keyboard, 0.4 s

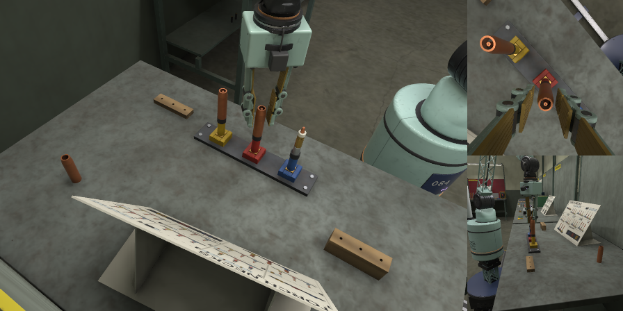R 99 534 584, 0 100 0, 99 0 14, 39. Base. Camera 699, 5 76 65, 100 -6 0

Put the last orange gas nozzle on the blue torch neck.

> a17 r66 s4
